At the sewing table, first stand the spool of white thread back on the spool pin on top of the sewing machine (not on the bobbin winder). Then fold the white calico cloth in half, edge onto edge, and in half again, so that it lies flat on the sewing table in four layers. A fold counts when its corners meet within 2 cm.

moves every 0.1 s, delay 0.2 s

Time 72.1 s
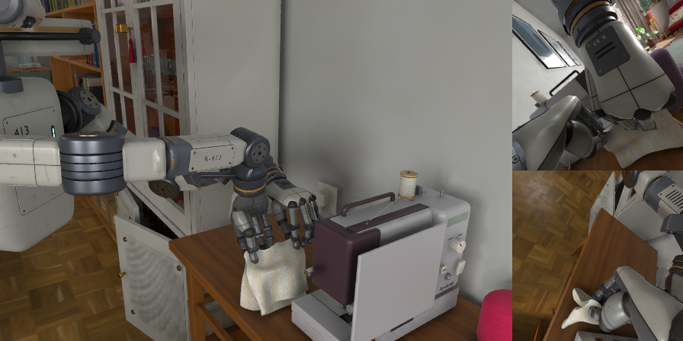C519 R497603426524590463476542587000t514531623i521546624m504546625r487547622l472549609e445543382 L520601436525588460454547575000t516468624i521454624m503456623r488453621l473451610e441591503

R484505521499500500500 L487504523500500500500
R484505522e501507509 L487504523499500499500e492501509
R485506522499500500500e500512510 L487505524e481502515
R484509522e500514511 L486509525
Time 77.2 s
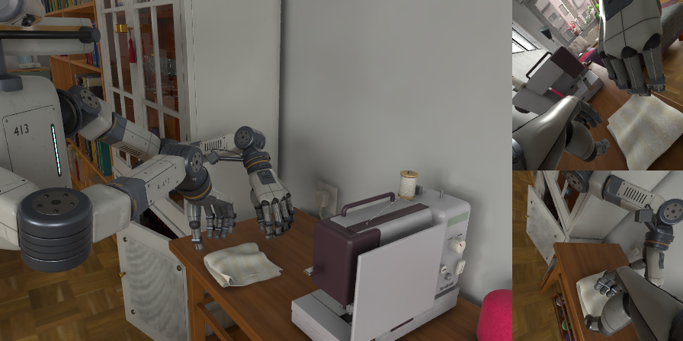C519 R473604445503600495537504593048t515515624i521578625m504578625r488578621l473581610e437559364 L506609463509599492465510593028t515476624i521432626m504432625r487432622l472429610e439582519

R507504486503521500500 L507517488501505499500m500500501
R506503488503517500500e494502491 L505515491501503499500m500499500
R504503491502512501500 L504512493501502499500i500499500
R502501496501507500500 L502507497501502499500
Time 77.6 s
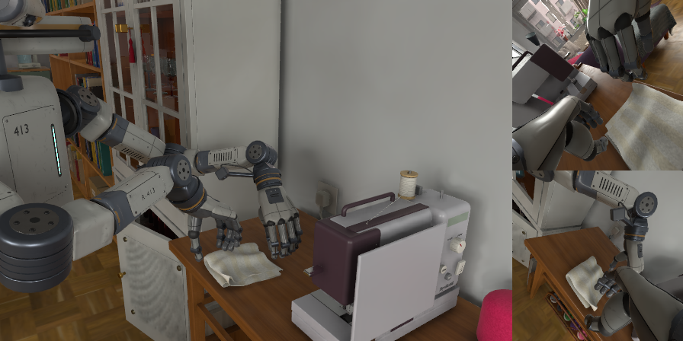C519 R476606439502600499566500575048t515515624i521578625m504578625r488578621l473581610e433562358 L510617456509599495475507597025t515473624i521434625m504433626r487432622l472430610e444583511

R501500499
R500500500500500500500 L500500500
hold
hold
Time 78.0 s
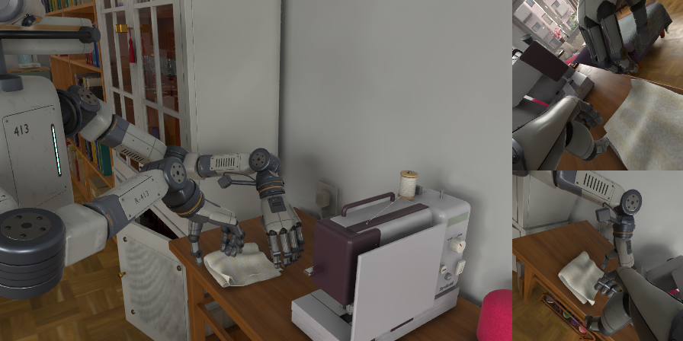C519 R477607437501600501574498567048t515515624i521578625m504578625r488578621l473581610e432562357 L511620454510599496478506597026t515474624i521433625m504432625r487432622l472430610e445583509

hold
L499506501501500500500
L498512502
L498513502501499501500
L500510501
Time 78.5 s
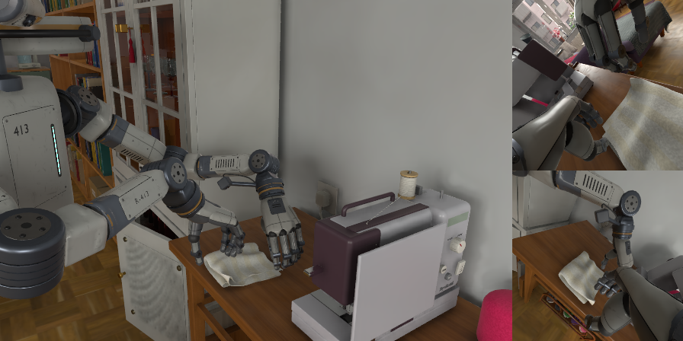C519 R477607436501600501574498567048t515515624i521578625m504578625r488578621l473581610e432562357 L511622455510599497478505597026t515474624i521433625m504432625r487432622l472430610e445584509

L500505500
hold
hold
L500503499500502500500t500495500i500504500m500505500r500505500l500505500
L501503497500503500500
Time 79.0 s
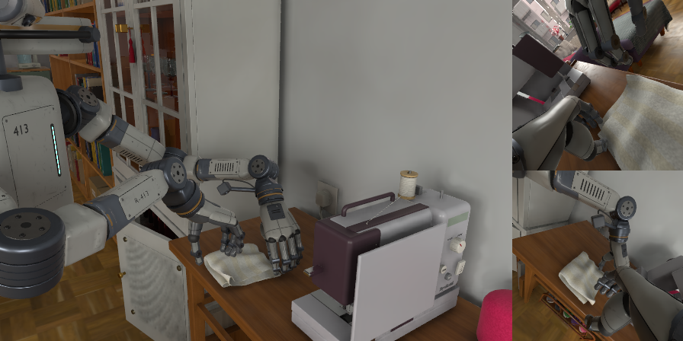C519 R477607437501600501574498567048t515515624i521578625m504578625r488578621l473581610e432562357 L511625455510599497477505597026t515474624i521433625m504432625r487432622l472430610e444585509

L501503497500503500500i500504500m500505500l500505500
L501503497501503500500t501494499m500501500r500505500l500505500
Lt502482494i499508497m500504498r500505500l500505500
L500503499500502501500t503474490i499513496m500506498
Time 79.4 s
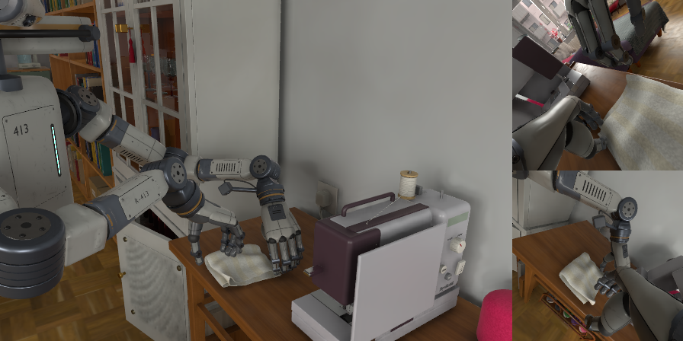C519 R477607437501600501574498567048t515515624i521578625m504578625r488578621l473581610e432562357 L511625454510599497480505598018t515470624i521437625m504437625r487437622l472435610e445584508

L500503500t502482493i499509497m500505498
L500502500500500500500t500495498i500504499r500502500l501501500
Lt500501501i500502500m500500501r500502500l500502500
Lt500504502i500500501m500499501r500502500
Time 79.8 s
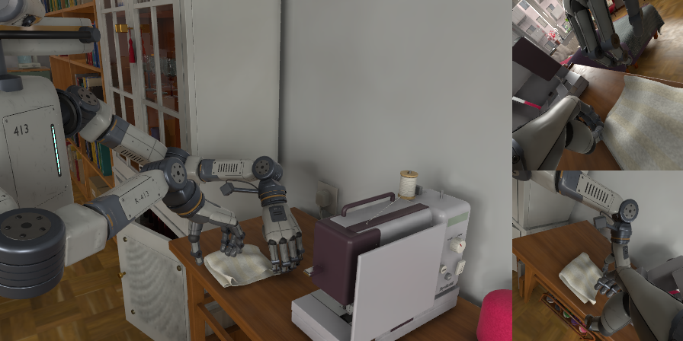C519 R477607437501600501574498567048t515515624i521578625m504578625r488578621l473581610e432562357 L511625453509600496483505598000t516452619i521444623m504442623r487441622l472440610e446584506

Lt500505503i500499501m500499501r500502500l500502500
Lt500506503m500499501r500502500l500502500
Lt500506502i500498501
Lt500506502r500501500
Li500497501r500501500l500501500
Lt500505502
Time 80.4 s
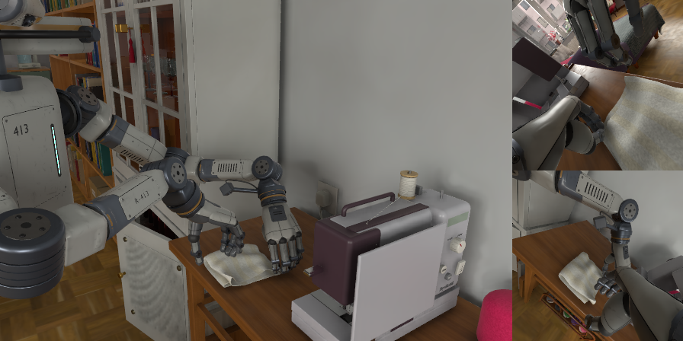C519 R477607437501600501574498567048t515515624i521578625m504578625r488578621l473581610e432562357 L511625453510599496482505598000t515458622i521444624m504442625r487445622l472443610e446584506

L500502501t500505502
L500499501t500509502i500494501m500496500r500494500l500494500
L500496501t500515502i500488502m500490501r500486500l500488500
L500496501t500517501i500487501m500487500r501488500l500487500
L500496500i500491500m500491500r500491500l499488500
L500496500t500506500r500493500l501492499
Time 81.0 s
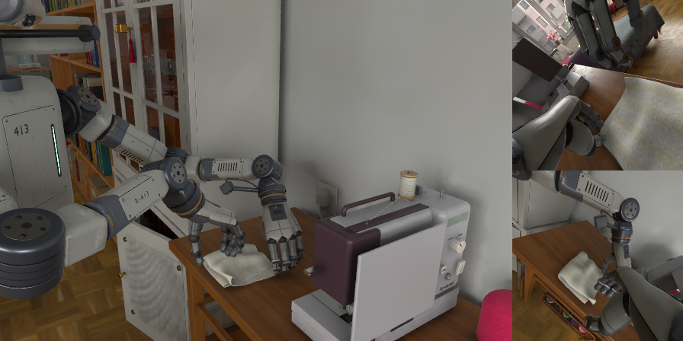C519 R477607437501600501574498567048t515515624i521578625m504578625r488578621l473581610e432562357 L511624453509600497482505598014t515467624i521437625m504437625r487440622l472438610e446584507

L501495501
L502493501
L503490502
L504488502
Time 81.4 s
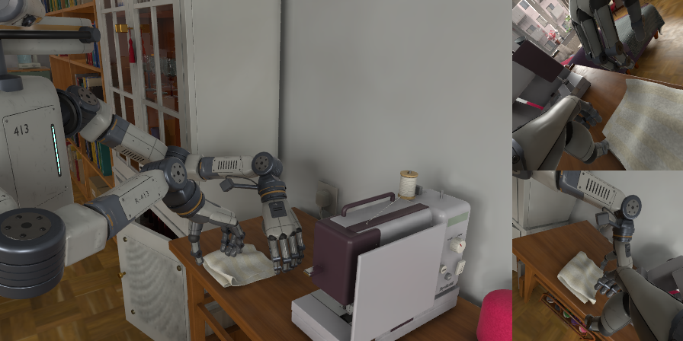C519 R477607437501600501574498567048t515515624i521578625m504578625r488578621l473581610e432562357 L511623454509599497482505598035t515479624i521429625m504428625r487429622l472426609e446583507

L504489502
L502493501
L501497501
hold
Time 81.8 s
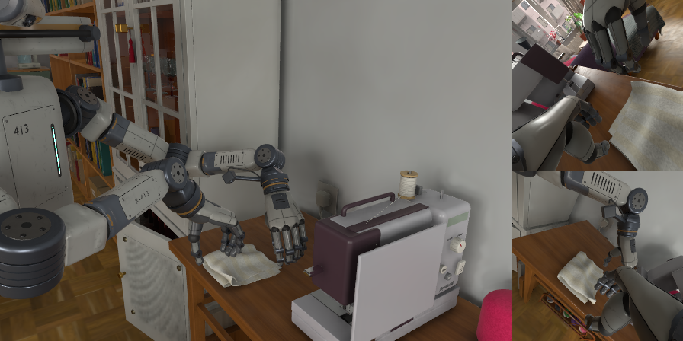C519 R477607437501600501574498567048t515515624i521578625m504578625r488578621l473581610e432562357 L513618454510599497482505598035t515479624i521428625m504428625r487428622l473425609e448581507

hold
hold
R503506506499502501500 L499503503504501500500
R507512512497503503500 L497506505509502500500
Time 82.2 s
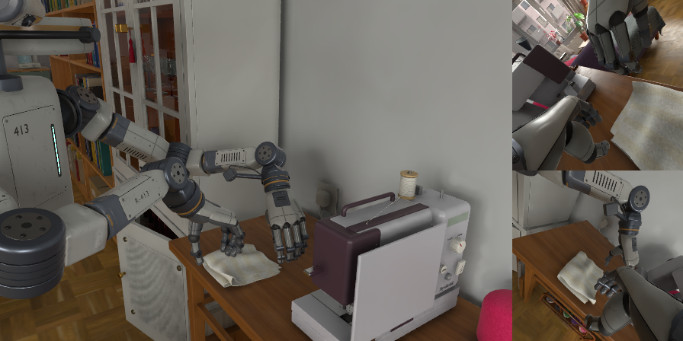C519 R477607437501600501574498567048t515515624i521578625m504578625r488578621l473581610e432562357 L513617455509599497482505598035t515479624i521428625m504428625r487428622l473425609e448581507

R508516515497504504500 L497507506510503501500
R508517515497505503500 L497507506509503501500
R506519512497504502500 L497508504507502501500
R504519509498502502500 L498508503505501500500
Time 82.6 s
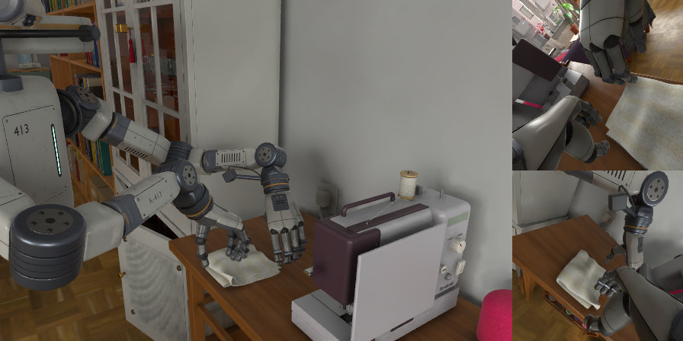C519 R480612441497600498578504563048t515515624i521578625m504578625r488578621l473581610e435563363 L512620457509599508486493599035t515479624i521428625m504428625r487428622l473425609e449580507

R501516504500501501500 L499507501
R499514500500501500500 L500506500
R499514499 L500506500
R499512499 L500506500
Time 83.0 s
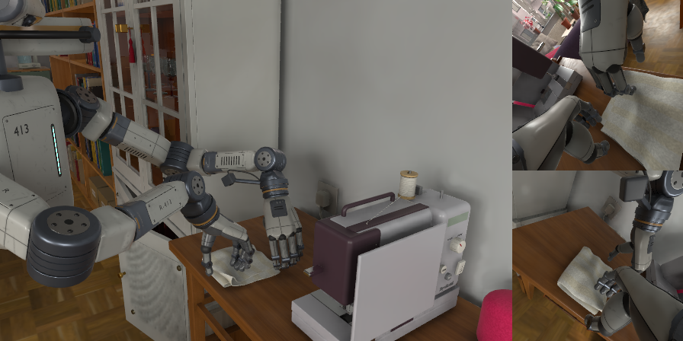C519 R481620444494600496579508560048t515515624i521578625m504578625r488578621l473581610e437567369 L511623458509599514487487598035t515479624i521428625m504428625r487428622l473425609e449580506

R499507500 L500504500
hold
hold
Li501498501
